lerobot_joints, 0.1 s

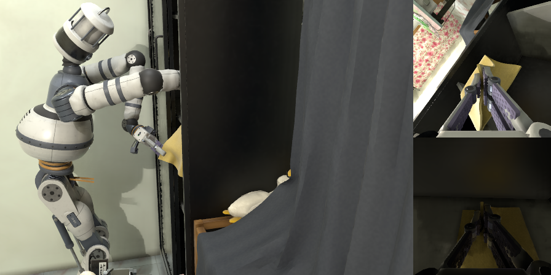R joints 122 21 61 65 -110 -41 -119, 702 -156 964, 81 2 -59, 3 -100 1, 3. L joints 128 -16 27 123 -26 69 17, 345 -134 820, 47 -82 -32, 59 56 -58, 3. Torso joints 423. Camera 113 -1760 1406, 23 92 -31, 97 -25 -1
{"right_j1.pos": 122.3, "right_j2.pos": 20.8, "right_j3.pos": 61.3, "right_j4.pos": 64.9, "right_j5.pos": -110.3, "right_j6.pos": -41.1, "right_j7.pos": -119.4, "right_grip.pos": 2, "left_j1.pos": 127.9, "left_j2.pos": -15.8, "left_j3.pos": 27.4, "left_j4.pos": 123.0, "left_j5.pos": -25.8, "left_j6.pos": 68.7, "left_j7.pos": 16.7, "left_grip.pos": 2, "t1.pos": 423.2}

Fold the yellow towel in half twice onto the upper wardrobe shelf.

{"right_j1.pos": 122.4, "right_j2.pos": 20.9, "right_j3.pos": 61.4, "right_j4.pos": 64.9, "right_j5.pos": -110.2, "right_j6.pos": -41.0, "right_j7.pos": -119.6, "right_grip.pos": 0, "left_j1.pos": 126.4, "left_j2.pos": -15.8, "left_j3.pos": 27.0, "left_j4.pos": 122.0, "left_j5.pos": -25.5, "left_j6.pos": 69.8, "left_j7.pos": 14.0, "left_grip.pos": 0, "t1.pos": 422.6}
